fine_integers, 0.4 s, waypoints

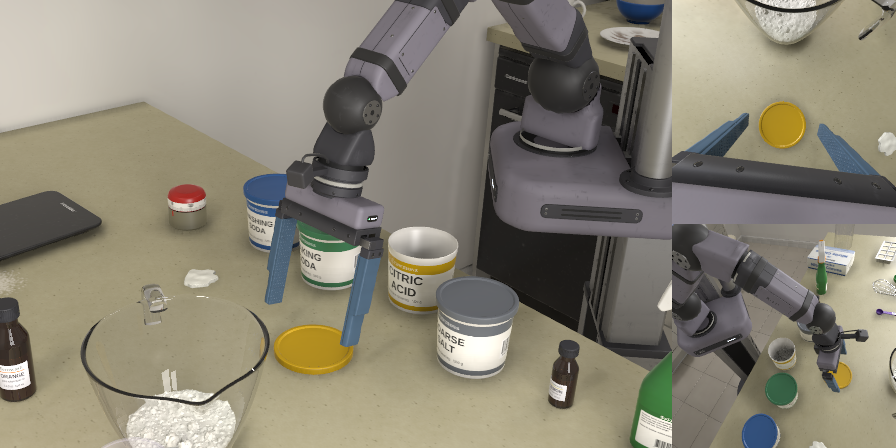R 403 402 969, 15 19 -97, 78 -63 -1, 128. Camera 296 1423 1610, 7 -89 -45, -100 -9 2
40308,40207,96857,-27231,-12922,-3315,12800

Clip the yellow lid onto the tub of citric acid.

40155,40305,92521,-27249,-12857,-3327,12800
